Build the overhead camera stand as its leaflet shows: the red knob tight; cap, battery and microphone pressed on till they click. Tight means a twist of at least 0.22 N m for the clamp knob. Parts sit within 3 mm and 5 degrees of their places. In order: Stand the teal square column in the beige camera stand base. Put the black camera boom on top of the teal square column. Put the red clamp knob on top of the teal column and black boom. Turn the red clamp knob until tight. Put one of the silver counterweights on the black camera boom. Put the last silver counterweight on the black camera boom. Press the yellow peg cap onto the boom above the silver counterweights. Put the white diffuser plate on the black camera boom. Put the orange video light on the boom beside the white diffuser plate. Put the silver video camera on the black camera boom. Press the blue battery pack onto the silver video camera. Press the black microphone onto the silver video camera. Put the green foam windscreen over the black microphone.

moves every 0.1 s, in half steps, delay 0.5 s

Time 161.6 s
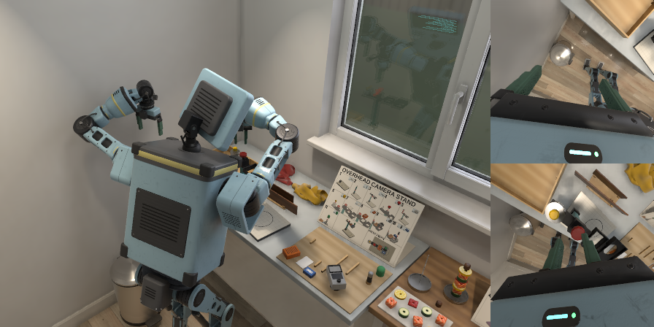C534 R491750670500600501600500496050e540711613 L379745692499600500588501452110e318724661

R554534418497486501500e559528424
R553542422498484499500
R552552427498484499500
R552556431499486502500
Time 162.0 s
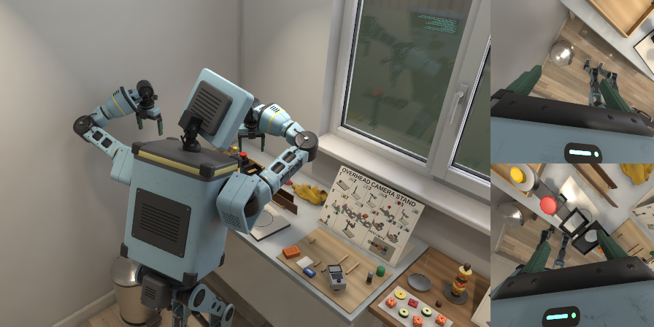C534 R502751654500600501600500504089e553712602 L379745692499600500588501452110e318724661

R550562435499484502500
R549564439498484499500
R551566443498484499500
R551568443500484500500
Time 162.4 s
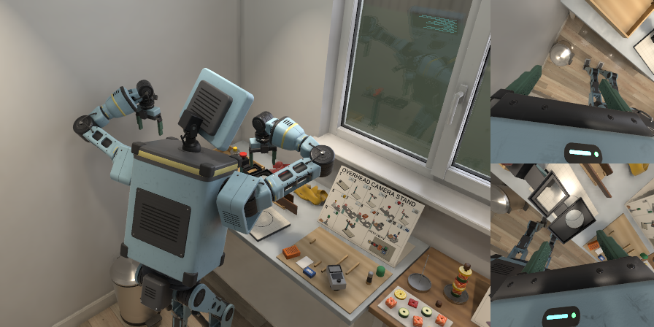C534 R515760634500600501598499517089e568721581 L379745692499600500588501452110e318724661

R553568444500484500500
R553566444500486500500
R554566442498486499500
R552566441498486499500
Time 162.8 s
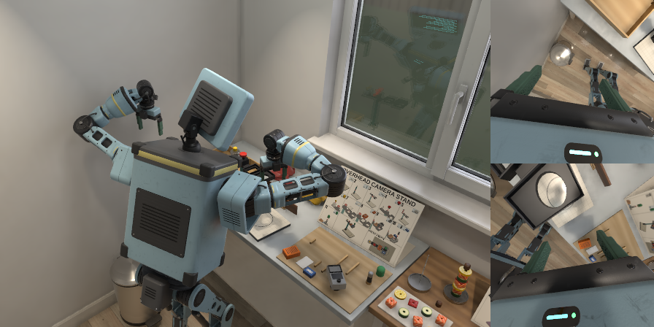C534 R527775621500600501596500529089e575730562 L379745692499600500588501452110e318724661

R549564439500486500500
R548562436500486500500
R545562434500488500500
R542564432500488500500
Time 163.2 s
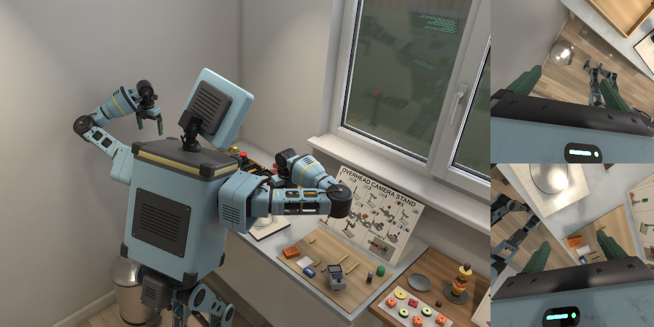C534 R538790608500600500592500540089e576737541 L379745692499600500588501452110e318724661

R537564431500488500500
R531564429500490500500
R519566430500492500500e472494445
R506564434500492500500e477496455
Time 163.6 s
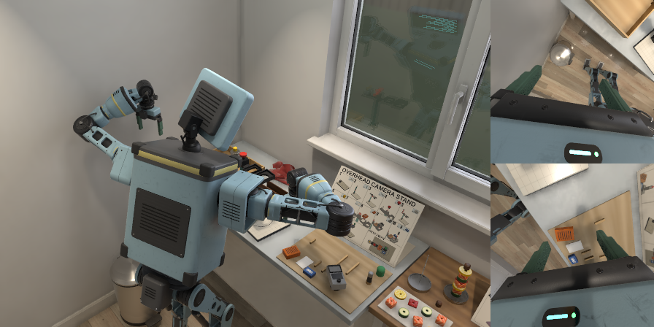C534 R549804594500600500587500549089e571739521 L379745692499600500588501452110e318724661

R503558449500492500500e484498474
R507550466501494498500
R504542481
R502526494
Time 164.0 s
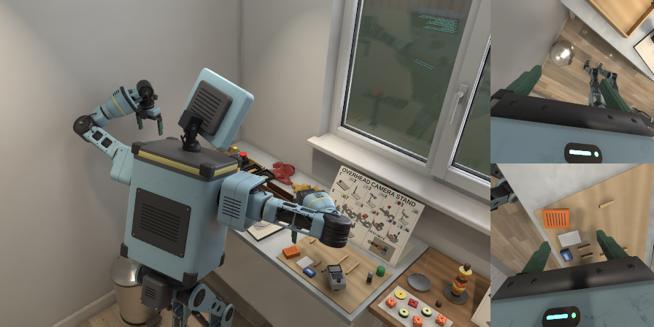C534 R556819579499600500583500556089e565737507 L379745692499600500588501452110e318724662

R498514499
hold
hold
R502500501
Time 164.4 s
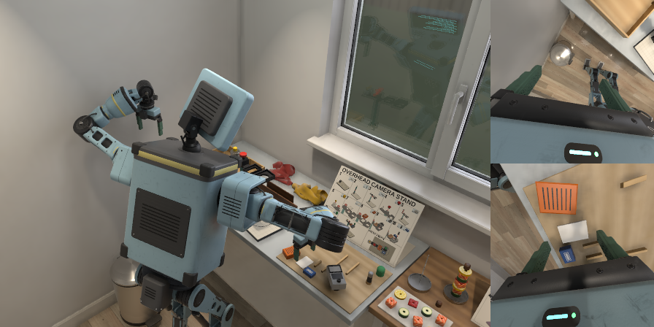C534 R557830570500600501580500560089e563737503 L379745692499600500588501452110e318724661

R504502501
R507506500497502501500
R504508501
R502510501
R500512500
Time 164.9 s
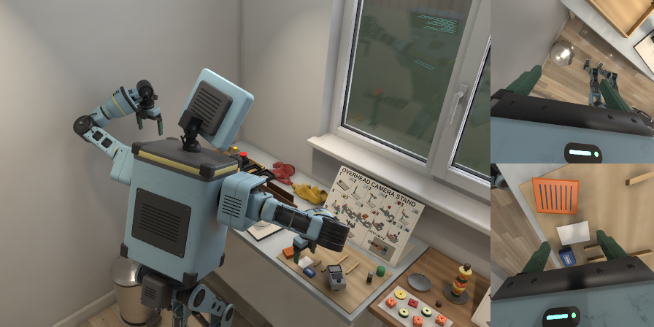C534 R557832570500600501580500559089e563737504 L379745692499600500588501452110e318724661

R500512500
R500510500
R500510500
R498510499
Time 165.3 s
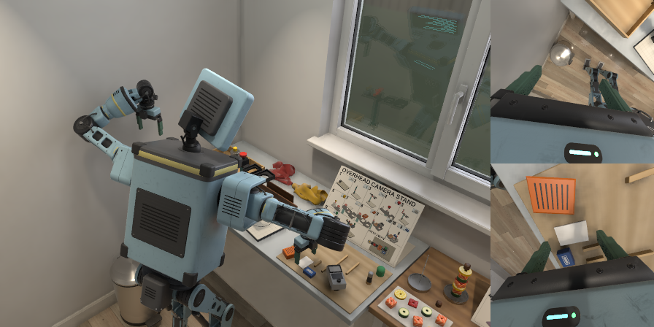C534 R558833570500600500581501559089e564738506 L379745692499600500588501452110e318724661

R498510499
R500512500
R502512501
R502508501
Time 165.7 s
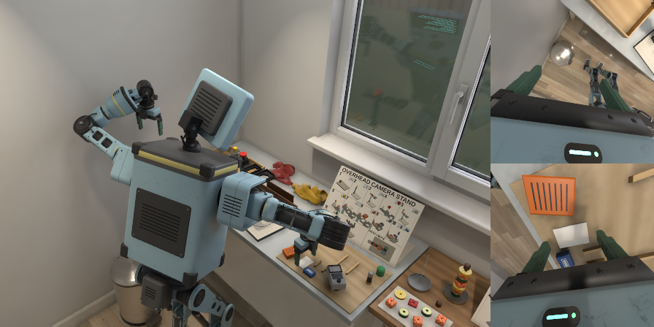C534 R558836570500600500581500559089e565738507 L379745692499600500588501452110e318724661

R500506500
hold
R500504500
R500504500
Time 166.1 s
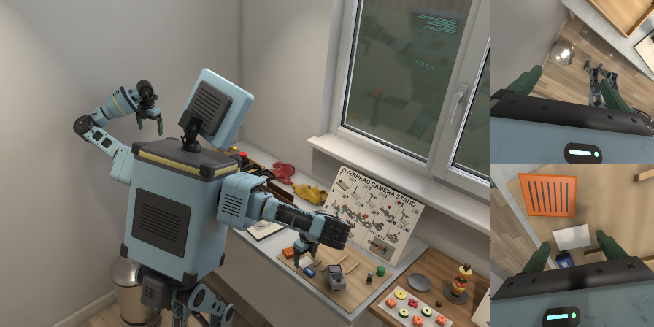C534 R558838570500600500581501559089e566739508 L379745692499600500588501452110e318724661

R498506499
hold
R500504500
R502504501
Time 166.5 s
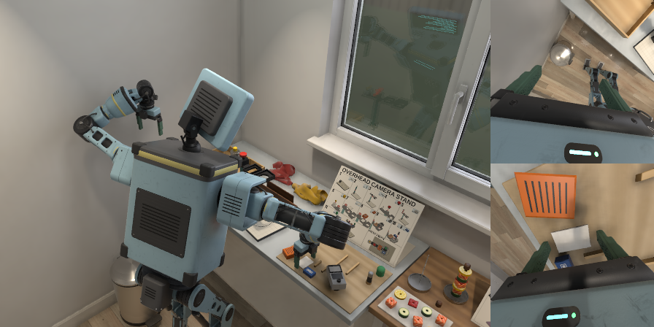C534 R558839570500600500581500559089e566739509 L379745692499600500588501452110e318724661

R500500500
hold
hold
hold
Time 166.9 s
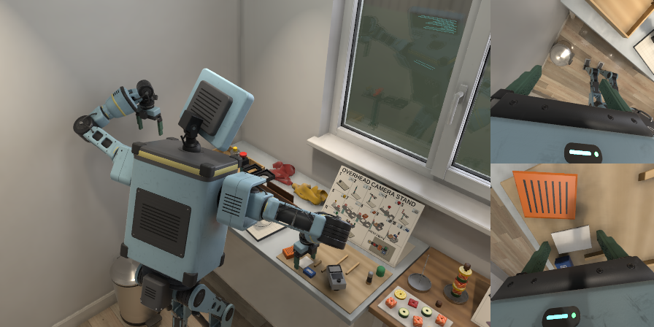C534 R558840570500600500581500559089e566740509 L379745692499600500588501452110e318724661

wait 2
R500498500
R500498500500500500460
R500498500500500500460
R500498500500500500460
R500500500500500500460
R500500500500500500490
R500500500500500500490
